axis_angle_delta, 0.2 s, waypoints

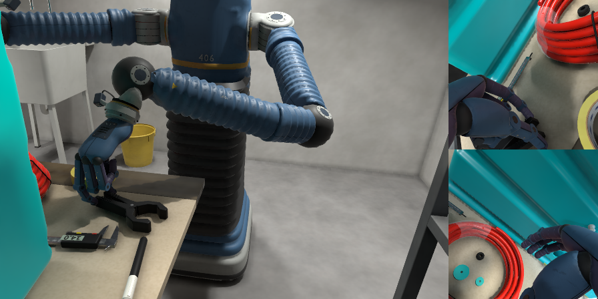R 826 -361 205, 0 0 -100, 100 0 0, 116, tips 15 -27 139, 23 111 142, 6 111 142, -11 111 137. L 855 -66 23, -1 0 -100, -96 29 0, 16, tips 16 -19 145, 19 -63 142, 7 -36 73, -8 -33 64. Camera 1383 234 379, -91 -11 -41, -14 99 4

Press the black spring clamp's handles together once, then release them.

right position: 0.0 0.0 0.0; rotation: -0.79 -0.47 -0.40 0.1
left position: 0.0 0.0 -0.1; rotation: 0.09 -0.98 -0.18 0.1; gripper: 0.0; thumb: 0.0 -3.2 -0.2; index: 0.0 2.8 -1.3; middle: 0.0 0.0 -0.4; ring: 0.0 -0.1 -0.3
